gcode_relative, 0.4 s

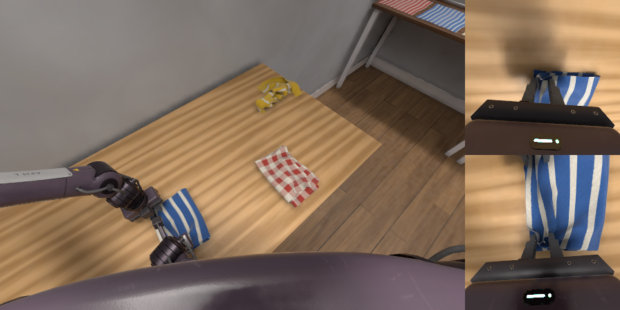R 260 166 848, 23 16 -96, 51 -86 -2, 24. L 393 243 844, 7 -11 -99, 50 -86 13, 24. Base. Head -6 57. Camera 124 -4 1593, 54 -5 -84, -10 -100 0

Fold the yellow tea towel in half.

T1 G91 G1 X-13.4 Y22.8 Z3.4 A5.5 B3.2 C1.0 S23.7
T2 G91 G1 X-15.8 Y26.8 Z4.5 A5.7 B3.3 C-0.3 S24.5
